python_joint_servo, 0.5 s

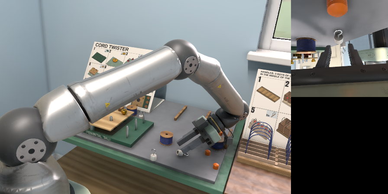R joints 31 66 3 65 17 100 19, 504 -183 52, -49 65 -58, -79 -61 0, 38. Torso joints 479. Base. Camera -250 -387 539, 84 40 -38, 44 -89 5
arm.servo_j([0.545, 1.156, 0.052, 1.126, 0.293, 1.750, 0.331])
arm.gripper.move(0.038)
torso.move(0.479)
base.move(0.000, 0.000, 0.000)

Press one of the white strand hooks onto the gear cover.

arm.servo_j([0.543, 1.200, 0.051, 1.105, 0.291, 1.727, 0.323])
